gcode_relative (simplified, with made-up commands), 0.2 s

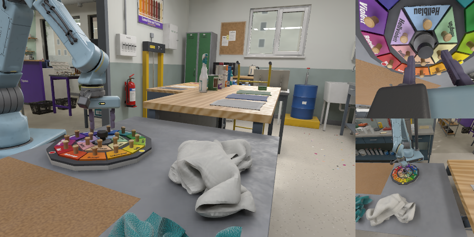R 467 -156 81, 0 0 -100, 94 34 0, 47. Base. Camera 734 -825 268, -2 97 -23, 100 3 3

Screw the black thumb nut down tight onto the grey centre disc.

G91 G1 X1.8 Y-3.2 Z-2.2 A0.0 B0.0 C8.0 S44.4
